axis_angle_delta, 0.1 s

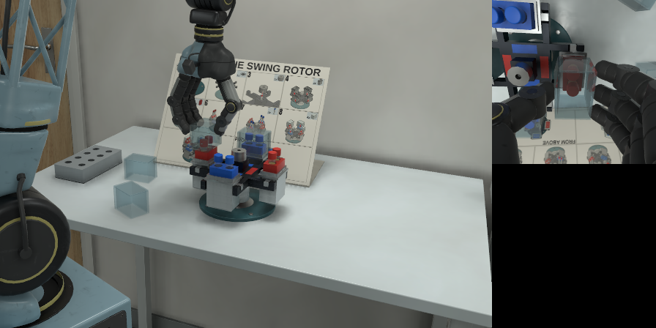R 575 143 177, -1 2 -100, -31 95 3, 41, tips 0 -33 175, 30 32 178, 0 32 178, -30 31 178. Base. Camera -213 -663 514, 70 61 -36, 67 -74 3

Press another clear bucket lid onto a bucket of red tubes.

position: 0.0 0.0 0.0; rotation: -0.01 -0.21 0.98 0.3; gripper: 2.6; thumb: 0.0 0.8 -0.2; index: 0.0 -0.5 -0.1; middle: 0.0 -0.5 -0.1; ring: 0.0 -0.6 -0.1
base: 0.0 0.0 0.0
